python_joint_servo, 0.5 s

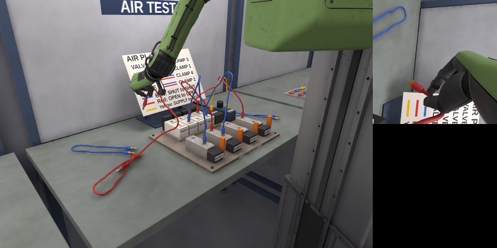R joints -58 90 113 -74 76, 273 -591 1081, -29 -71 -64, 94 -35 -4, 0, tips 20 38 125, 22 58 127, 6 33 91, -11 42 110. Torso joints 936. Base. Camera 321 382 1361, -19 -90 -39, -98 21 0
arm.servo_j([-1.013, 1.567, 1.975, -1.294, 1.324])
arm.gripper.move(0.000)
arm.move_thumb(0.020, 0.038, 0.125)
arm.move_index(0.022, 0.058, 0.127)
arm.move_middle(0.006, 0.033, 0.091)
arm.move_ring(-0.011, 0.042, 0.110)
torso.move(0.936)
base.move(0.000, 0.000, 0.000)

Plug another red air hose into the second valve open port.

arm.servo_j([-1.040, 1.550, 1.886, -1.173, 1.332])
arm.move_thumb(0.020, 0.040, 0.124)
arm.move_index(0.021, 0.054, 0.126)
arm.move_ring(-0.011, 0.041, 0.110)
